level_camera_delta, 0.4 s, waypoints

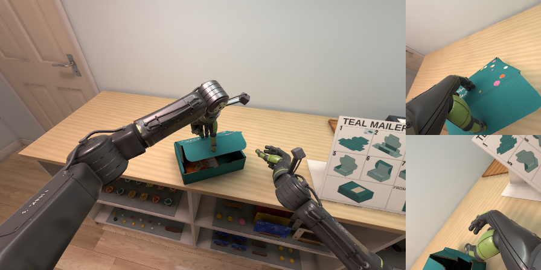R 222 479 454, -50 27 82, 86 25 44, 29, tips 15 25 125, 24 69 125, 6 69 125, -10 41 66, -21 39 59. L 21 438 464, 7 98 -20, 30 -21 -93, 81, tips 15 1 125, 24 -94 125, 7 -96 125, -10 -40 66, -21 -39 60. Base. Head 0 41. Camera 1453, 0 66 75, 100 0 0

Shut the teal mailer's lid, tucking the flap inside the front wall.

R499500500500500500499t500500500i500500500m500500500r500500500l500500499 L500505499506500503468t501479500i499512501m500511500r500500496l501500497 B500500500 E501500
